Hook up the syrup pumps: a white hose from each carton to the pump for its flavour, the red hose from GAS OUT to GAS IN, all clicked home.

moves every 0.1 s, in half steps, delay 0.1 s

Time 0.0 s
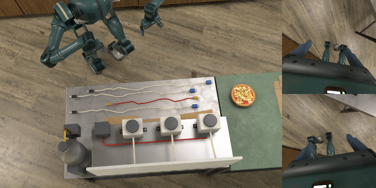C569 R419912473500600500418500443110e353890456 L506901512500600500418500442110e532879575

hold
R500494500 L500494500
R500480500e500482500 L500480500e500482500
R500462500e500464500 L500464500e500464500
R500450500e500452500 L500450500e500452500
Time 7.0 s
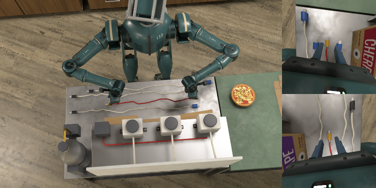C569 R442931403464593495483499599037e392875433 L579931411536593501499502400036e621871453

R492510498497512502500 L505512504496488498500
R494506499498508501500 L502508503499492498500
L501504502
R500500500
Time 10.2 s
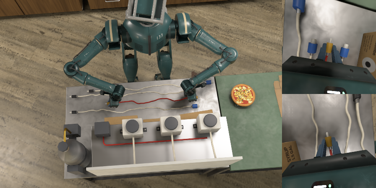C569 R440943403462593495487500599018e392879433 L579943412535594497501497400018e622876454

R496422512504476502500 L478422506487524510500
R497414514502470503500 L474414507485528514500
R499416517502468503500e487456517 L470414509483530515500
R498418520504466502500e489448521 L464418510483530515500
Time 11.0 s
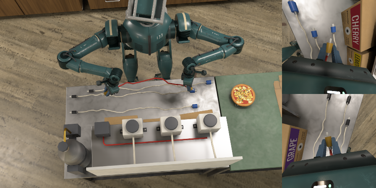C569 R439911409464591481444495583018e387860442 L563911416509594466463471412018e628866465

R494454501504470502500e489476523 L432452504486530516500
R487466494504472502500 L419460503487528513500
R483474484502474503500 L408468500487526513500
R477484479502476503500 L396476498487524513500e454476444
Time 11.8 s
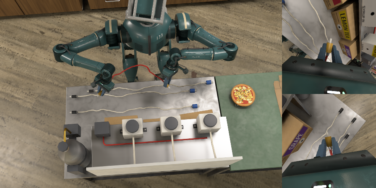C569 R431902403469591472419490557018e381860451 L523899415478584451442448437018e611857445

R470496471501482502500 L381488486490520511500e419490442
R470496471501482502500 L382486488490522511500e417490450
R469496469501480502500 L383486490488522512500e417494457
R466496467501480502500 L383488490488520512500e419500460
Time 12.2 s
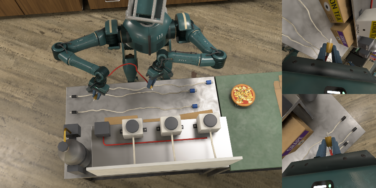C569 R424901396472591469412489545018e378863455 L499896412465579449438440450018e593855434

R465496465501482502500 L382492491487520510500e417504464
R465496465501482502500 L382492488487522510500e416508470
R467498466501480502500 L384492487488522512500e420510477
R467498469501480502500 L386488486488520512500e421508483
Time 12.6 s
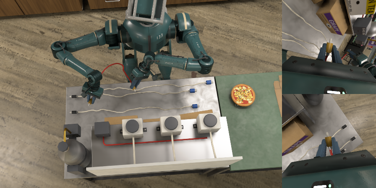C569 R418901390475591467407487534018e377864457 L477895410453572449436433463018e580856428

R466500472501482502500 L387484488488520512500e422510487
R466500472502482503500 L389484484487520510500e424514491
R465500470502480503500 L396488477489520509500e430518494
R467498469501480502500 L407496463489518509500e439524496
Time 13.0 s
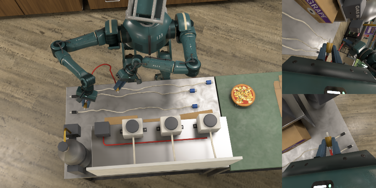C569 R410901383479591465403485519018e375866459 L451892406440564452436426480018e559859425

R467498469501482502500 L421500448492516510500e450522498
R468496468501482502500 L438504430494514509500
R469496469501482502500 L456506414494512506500
R473496472499482503500 L475508405493508504500
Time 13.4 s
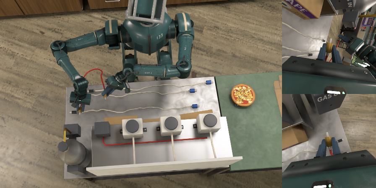C569 R403900376483591463401484505018e375867460 L437892394432559456439422490018e549864425

R475498475499484503500 L487508402495506503500
R478496480501486502500 L492510415498504504500
R482498485501490502500 L495510435498502504500e479518501
R489498490500494500500 L495508458e485510502
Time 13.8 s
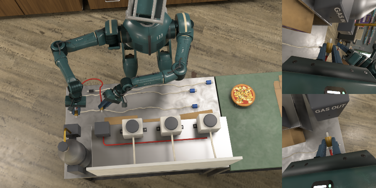C569 R399899372486591462402483495018e375867459 L434894377429556457440420495018e544870425

R494500494500496500500 L499506475498500501500e492504502
L500504488e496506500
Le500504500
L502498499500500500500
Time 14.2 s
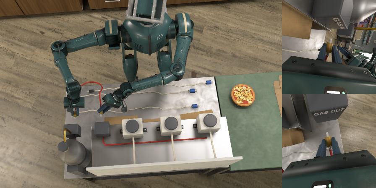C569 R398899371487591461402483493018e375867459 L434895373429555457441420495018e543870425

hold
hold
hold
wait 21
R497498495 L500504496
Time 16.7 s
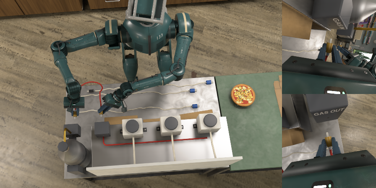C569 R398900371487591462402483493018e375867459 L434895373429555457440420495018e543871425

R494498487 L501508490
R491500477 L505512481
R488500470 L507514477
R492496468 L505512474501502502500
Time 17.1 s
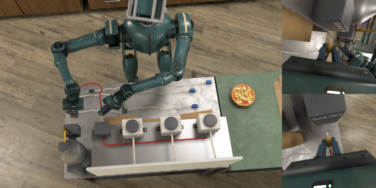C569 R397899368487591462402483493018e376866457 L435897371429555457440420495018e543872425

R496496470 L503508475
R499498475 L504504476
R498500478 L504502479
R500498481 L502502480
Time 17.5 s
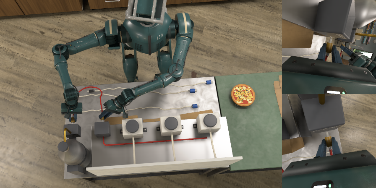C569 R396899361487591462402483493018e379864452 L436899365428555458441419496018e541875425

R501498483 L502502480
R502498480 L502500480
R501500478 L503500475
R502502477 L503502467
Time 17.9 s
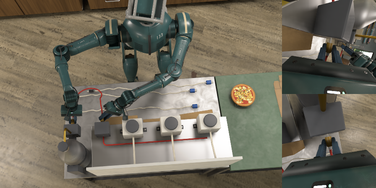C569 R396899359486592462402483493018e381864449 L436899364428556459440420496018e538876426

R502502477 L506502461
R503502475 L507502458
R501502476 L506500456
hold
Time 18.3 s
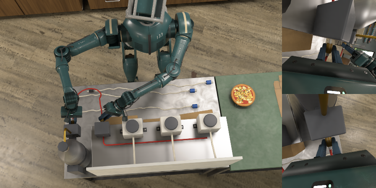C569 R396899357486592463402483493018e382863447 L435899364427557461440420495019e537876426

L508498460494492501500
hold
hold
L510498466
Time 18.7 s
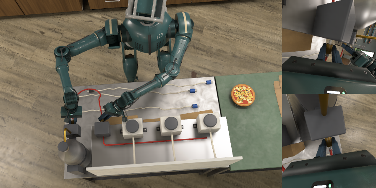C569 R396899357486592463402483493018e382863447 L435899363428557461440420495018e536876427

R501502483 L510500470
R501502486 L510500478
R501500490 L509500485
R500500493 L510500494e515490493
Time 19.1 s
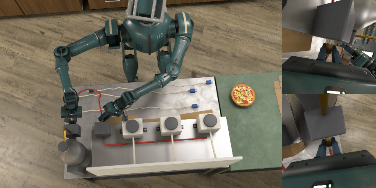C569 R396899357487592463402483493018e382863448 L435899363428556459441420496018e538876426

R500502496 L510500501500498500500e516490495
R501502497 L505500504503502501500e508496498
L498504508
L497502507503502501500
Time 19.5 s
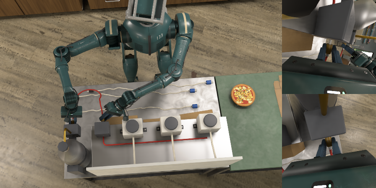C569 R396899357486591462402483493018e381864448 L436899364427556460441420495018e540875425

hold
hold
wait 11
L501498497
L501496494
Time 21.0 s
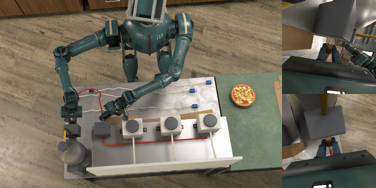C569 R396899357486591462402483493018e381864449 L436899365427556461441420495018e540876425

L501496494
hold
hold
hold
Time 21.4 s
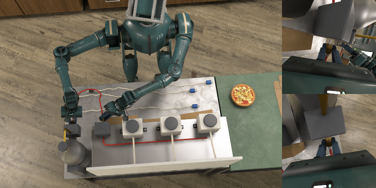C569 R396899357487591462402483493018e381864449 L436898364427556461441420495018e539875426

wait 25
L498500497
L497500495
L498500492
L500500488
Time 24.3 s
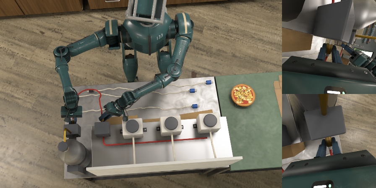C569 R396899357487591462402483493018e381864449 L436898363427556461441420495018e538876426

L502500485
L502500480
L502500477
L501500476
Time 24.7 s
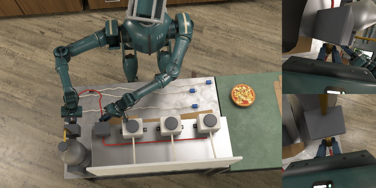C569 R396899357486591461402483493018e381864449 L436898361427557462440420495018e536876427

L501500471
L501500471
hold
hold
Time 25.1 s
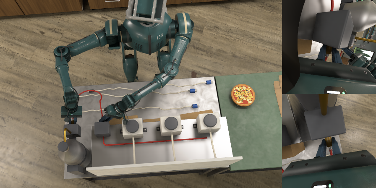C569 R396899357486591461402482493018e381864449 L436898360427557463440420494018e534876427

L501500478
L501500483
L500500488
L500500493
L498500497
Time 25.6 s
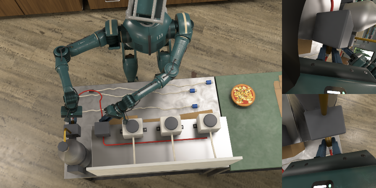C569 R396899357486591461402483493018e381864449 L436898360427557462440420495018e535876427

L497500499
hold
hold
hold
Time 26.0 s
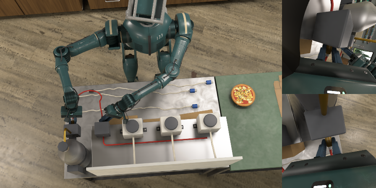C569 R396899357486591462402483493018e381864449 L436898360427556461441420495018e536876427

hold
L500500500
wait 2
R500502500500500500519 L500500500500500500526
hold
L500500500
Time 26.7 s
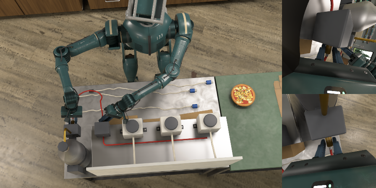C569 R396899357487591461402483493032e381864449 L436898360427556461441420495032e536876427

hold
hold
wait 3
R500498500
R501496502 L502498503
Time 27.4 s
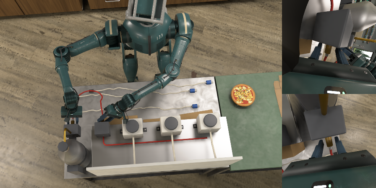C569 R396899357486591462402483493037e381864449 L436898360427556461441420495044e536876427

R503492505 L507496507
R502486511 L514490515
R502480515 L524486523500498500500
R501476525500504500500 L538484531502494496500e560472487
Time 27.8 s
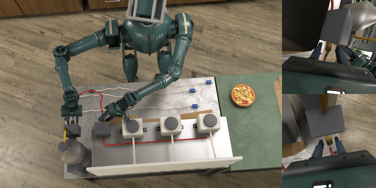C569 R396896359487591461402483493037e380864450 L439897363427556460441420495044e542875425

R498476534500508500500 L551484537506490494500e568462489
R491480543499514498500 L564486547507486493500e577458492
R487484548498520497500 L576492554511482491500e583460498
R482492555498526497500 L587494557512478488500e580454505
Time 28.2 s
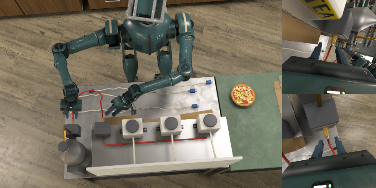C569 R395892368484591462401484503037e377864456 L452894372434561456438423485044e558867423

R480496559498530497500 L593492555515474486500
R478504563499532498500 L595494559515472486500
R475504562498532497500 L595498559517472485500
R478506563498532497500 L597504558517472485500
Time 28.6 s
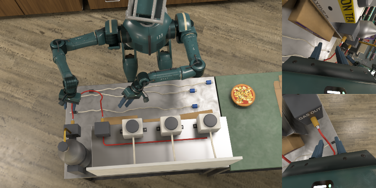C569 R390892380478591465404486525037e373868464 L471893384449571452436431466044e573859426

R479508562498532497500 L597508555517470485500e556464522
R482508563498534497500 L602512555516470483500
R481510564498534497500 L606514554516472483500
R478514563498532497500 L607520552517472485500
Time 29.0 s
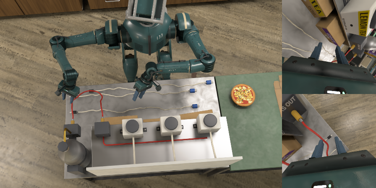C569 R386894394472591469413489547037e370873473 L492895396467581451439442446044e585853431

R478518560498532497500 L604522546517470485500e555486527
R480524559501532497500 L606524545516470483500e554486530
R484528557499534498500 L609524548516470483500e559490534
R488534557498534497500 L611524547517472485500e560498536
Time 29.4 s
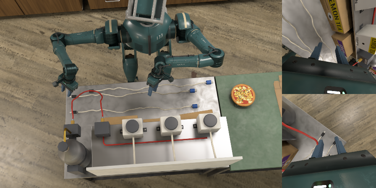C569 R382898406467591475426492567037e369878482 L514900406485588455447454428044e597851438

R491538557498532497500 L609524548517472485500e556500538
R491538557498532497500 L606524550517470485500e555502539
R491538557498532497500e503532543 L604524551517470485500e554506542
R491536557498534497500e504526545 L604524551517472485500e553508545
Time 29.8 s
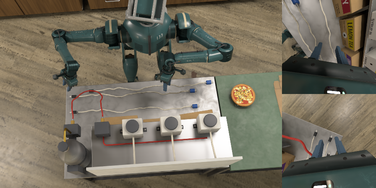C569 R379906418464591481443495582037e369884491 L536905416503593464460467414044e610851446

R491536555498532497500e507512545 L605524553517472485500
R495538553498532497500e505500551 L607524552516470483500
R502540548498530497500e506490548 L608524549516470483500
R515542540498530497500e505480535 L607526547517472485500
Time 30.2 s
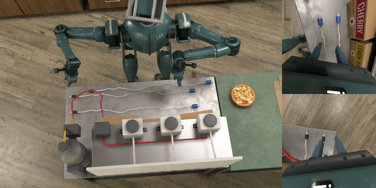C569 R378913428462592487461497592037e370886499 L555909426517595474474479406044e618854455

R530542529498526497500e502472518 L606526545517472485500
R547546518499524498500e495472496 L604530539515474486500
R561546507499522498500 L599534531513478487500
R571544494499518498500 L595542524513480490500
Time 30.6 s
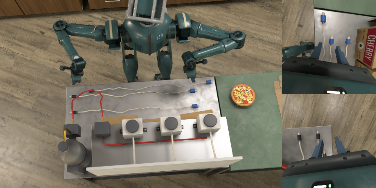C569 R387923433462592493481499598037e369880501 L579916435530595490493491401044e631863473

R576540486498516497500 L590548517511482491500
R575536480499514498500 L585552509507486493500
R566530478499512498500 L577552507505490492500
R553524475501508497500 L563548506504492495500
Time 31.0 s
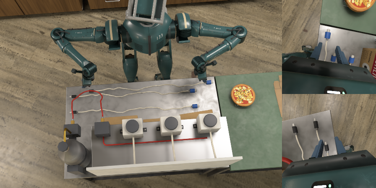C569 R402931430462592496491500600037e369878484 L597927438536593499504497400044e636872486

R537516477 L548538506504494495500
R526510482499502498500 L531526504502496496500
R516506488 L518516503
R507502493 L508506502500498500500
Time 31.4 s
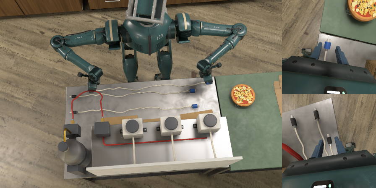C569 R408934426463593497494500600037e370878474 L604933439538593502507500400044e637875491

R502500496500500500500 L503502501
L500500500
hold
R500502500500500500492 L500500500
